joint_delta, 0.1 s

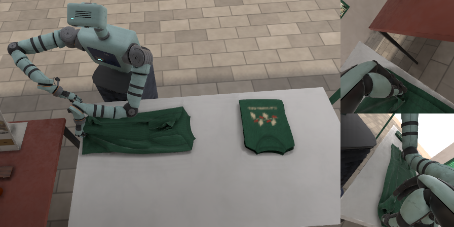R joints 83 70 -77 124 125 -49 -25, 378 -89 131, -2 9 -100, -12 99 9, 40, tips 13 13 104, 18 65 105, 4 65 106. L joints 55 13 -40 93 62 -130 112, 518 12 40, -16 -3 -99, -97 -19 16, 0, tips 11 -41 104, 18 -38 104, 3 -38 106. Torso joints 215. Base. Camera 838 759 1284, -45 -22 -87, -38 92 -4

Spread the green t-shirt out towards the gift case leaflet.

R500500500500500500500501t500500500i500500499m499500500 L490496492496493510500500t504479490i497515492m502508495 B500500500
